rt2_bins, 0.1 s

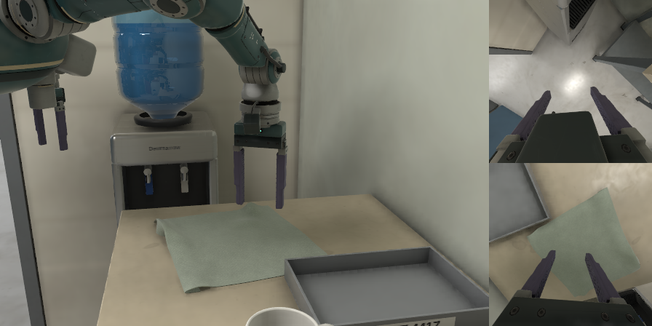R 220 -438 108, 0 0 -100, -33 94 0, 60. L 226 190 115, 0 0 -100, 0 -100 0, 80. Camera -412 -857 409, 78 55 -30, 58 -81 0

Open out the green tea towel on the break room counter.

0 129 135 124 128 128 140 46 128 128 128 128 128 128 0
